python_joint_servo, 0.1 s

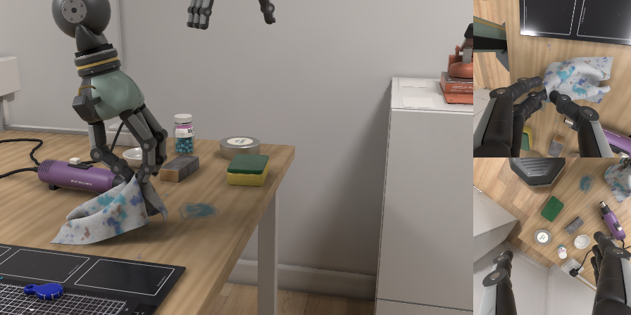R joints 103 -13 -118 65 -67 24 80, 549 110 289, 0 0 -100, 0 100 0, 126, tips 0 -75 145, 23 74 147, 0 74 147, -23 74 147. L joints 76 65 -115 97 -57 3 -13, 382 379 93, -17 -17 -97, 66 71 -25, 0, tips 0 4 143, 23 -25 146, 0 -12 148, -23 -24 146. Torso joints 857. Camera -371 639 366, 82 -48 -31, -50 -86 -1
right.servo_j([1.802, -0.235, -2.057, 1.133, -1.164, 0.426, 1.400])
right.gripper.move(0.126)
right.move_thumb(0.000, -0.075, 0.145)
right.move_index(0.023, 0.074, 0.147)
right.move_middle(0.000, 0.074, 0.147)
right.move_ring(-0.023, 0.074, 0.147)
left.servo_j([1.328, 1.133, -2.003, 1.695, -0.994, 0.059, -0.222])
left.gripper.move(0.000)
left.move_thumb(0.000, 0.004, 0.143)
left.move_index(0.023, -0.025, 0.146)
left.move_middle(0.000, -0.012, 0.148)
left.move_ring(-0.023, -0.024, 0.146)
torso.move(0.857)

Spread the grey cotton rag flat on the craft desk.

left.servo_j([1.341, 1.105, -2.035, 1.632, -0.994, 0.174, -0.251])
left.move_thumb(0.000, -0.012, 0.133)
left.move_middle(0.000, 0.004, 0.142)
